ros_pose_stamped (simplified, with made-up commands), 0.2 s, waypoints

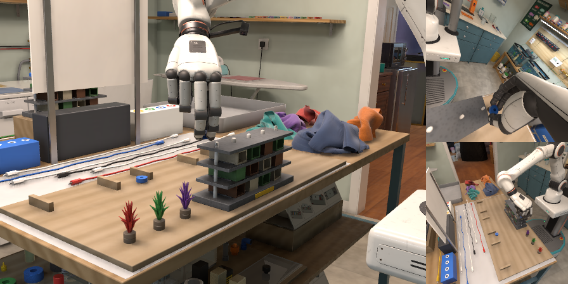R 538 196 1028, 1 0 -100, -67 74 0, 18, tips 21 44 177, 34 85 178, 9 82 178, -15 61 79, -31 59 73. Base. Camera -74 975 1233, 59 -78 -23, -79 -61 3
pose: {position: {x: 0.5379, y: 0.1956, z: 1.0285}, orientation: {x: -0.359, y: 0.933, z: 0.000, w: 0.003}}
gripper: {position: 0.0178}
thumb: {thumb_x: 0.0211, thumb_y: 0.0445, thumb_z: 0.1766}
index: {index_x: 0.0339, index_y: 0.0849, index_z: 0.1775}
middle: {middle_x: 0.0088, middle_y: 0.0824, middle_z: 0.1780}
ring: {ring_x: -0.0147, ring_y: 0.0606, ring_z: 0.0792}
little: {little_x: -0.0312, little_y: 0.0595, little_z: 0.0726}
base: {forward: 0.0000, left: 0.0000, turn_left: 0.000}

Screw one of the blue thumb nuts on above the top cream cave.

pose: {position: {x: 0.5254, y: 0.1826, z: 1.0287}, orientation: {x: -0.359, y: 0.933, z: 0.001, w: 0.004}}
gripper: {position: 0.0028}
thumb: {thumb_x: 0.0211, thumb_y: 0.0567, thumb_z: 0.1732}
index: {index_x: 0.0329, index_y: 0.0801, index_z: 0.1762}
middle: {middle_x: 0.0082, middle_y: 0.0774, middle_z: 0.1758}
ring: {ring_x: -0.0147, ring_y: 0.0608, ring_z: 0.0789}
little: {little_x: -0.0299, little_y: 0.0589, little_z: 0.0733}
base: {forward: -0.0001, left: 0.0000, turn_left: 0.000}
